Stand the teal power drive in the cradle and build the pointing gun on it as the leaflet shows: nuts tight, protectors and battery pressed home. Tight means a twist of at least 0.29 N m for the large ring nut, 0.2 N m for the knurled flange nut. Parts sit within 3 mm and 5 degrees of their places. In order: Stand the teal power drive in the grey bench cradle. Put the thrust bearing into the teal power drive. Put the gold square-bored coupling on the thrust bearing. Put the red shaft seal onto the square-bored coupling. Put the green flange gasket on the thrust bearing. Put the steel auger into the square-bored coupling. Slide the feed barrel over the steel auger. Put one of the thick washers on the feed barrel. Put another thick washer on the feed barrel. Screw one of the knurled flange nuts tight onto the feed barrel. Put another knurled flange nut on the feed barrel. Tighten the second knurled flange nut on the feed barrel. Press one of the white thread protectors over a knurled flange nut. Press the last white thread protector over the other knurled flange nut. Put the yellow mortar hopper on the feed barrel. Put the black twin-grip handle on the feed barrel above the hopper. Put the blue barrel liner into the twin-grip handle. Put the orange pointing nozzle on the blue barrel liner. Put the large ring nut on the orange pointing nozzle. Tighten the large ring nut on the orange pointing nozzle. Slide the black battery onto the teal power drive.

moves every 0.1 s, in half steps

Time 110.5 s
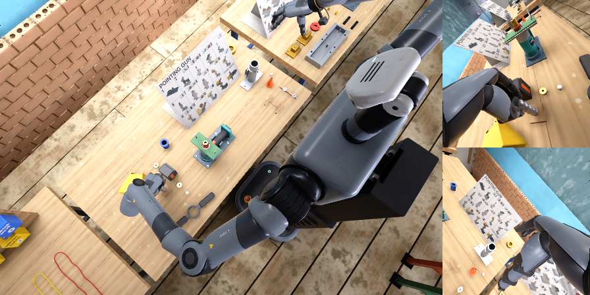C573 R566721441500600501406500534096t517487622i529606623m506607625r482607621e653627394 L434796297500600501465501406014t516469624i525438625m506439624r487459559e486704233

L500464500
L500436500t502488497r500499498
L502414500t502487496i499508497m500506498r500499499
L508410506t502485496i499509497m500507498r500499499
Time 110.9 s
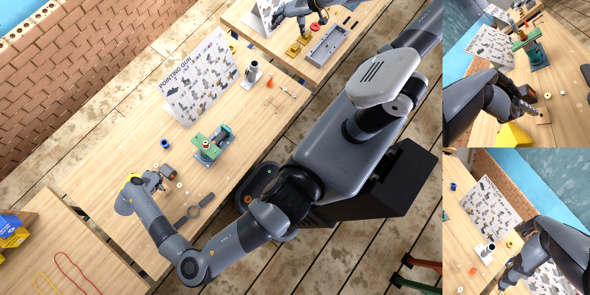C573 R566721441500600501406500534096t517487622i529606623m506607625r482607621e653627394 L434781297499600501465500406014t517469624i525438625m506439624r487458557e486697228

L518422516500502500500t502484495i499510497m500507497e498448476
L538438534e500452480
L556446552m500507497
L568450560502502498500
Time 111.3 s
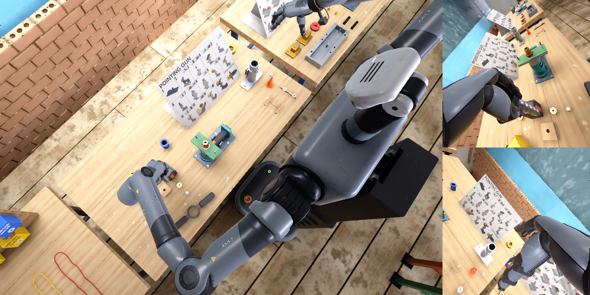C573 R566721441500600501406500534096t517487622i529606623m506607625r482607621e653627394 L443768306499600500464500407013t517469624i525438625m506440624r486458557e486687223

L572448562
L574446562500502500500
L572448560500504500500
L572448562
